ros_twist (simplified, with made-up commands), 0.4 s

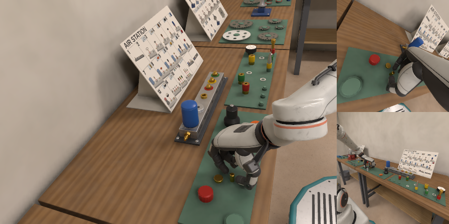R 495 309 9, 0 0 -100, 87 -49 0, 12, tips 24 43 155, 25 90 157, 9 62 105, -14 57 94, -30 56 84. Base. Camera 396 801 598, 38 -72 -58, -92 -37 -13

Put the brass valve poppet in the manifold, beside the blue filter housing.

twist: {linear: {x: 0.000, y: 0.000, z: 0.000}, angular: {x: 0.00, y: 0.00, z: 0.00}}
gripper: {position: 0.002}
thumb: {thumb_x: 0.000, thumb_y: 0.016, thumb_z: 0.000}
index: {index_x: 0.003, index_y: -0.021, index_z: 0.000}
middle: {middle_x: 0.000, middle_y: 0.000, middle_z: 0.000}
ring: {ring_x: 0.000, ring_y: 0.000, ring_z: 0.000}
little: {little_x: 0.000, little_y: 0.000, little_z: 0.000}
cmd_vel: {linear: {x: 0.000, y: 0.000}, angular: {z: 0.000}}
